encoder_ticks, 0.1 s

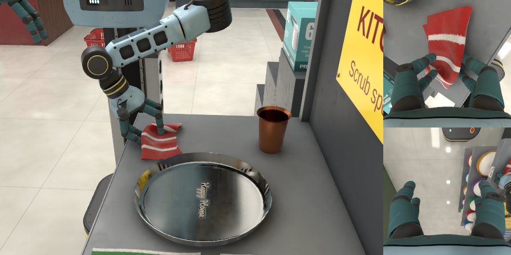R joints 144 38 -130 110 -52 78 143, 423 -161 260, 0 0 -100, 0 100 0, 112, tips 19 -66 131, 19 66 131, -19 66 131, -19 -66 131. L joints 82 20 -103 85 -104 103 -14, 458 159 28, -9 49 -86, 14 -85 -50, 39, tips 19 28 131, 19 -28 131, -19 -28 131, -19 28 131. Torso joints 717. Camera 1264 315 507, -87 -5 -50, -6 100 0
3683,2478,572,3298,1454,2931,3675,112,19,-66,131,19,66,131,-19,66,131,-19,-66,131,2978,2279,872,3013,870,3215,1890,39,19,28,131,19,-28,131,-19,-28,131,-19,28,131,717

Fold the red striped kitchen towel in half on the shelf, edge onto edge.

3682,2479,572,3298,1454,2931,3675,112,19,-66,131,19,66,131,-19,66,131,-19,-66,131,2991,2260,882,3002,887,3232,1893,47,19,32,131,19,-31,131,-19,-32,131,-19,32,131,717
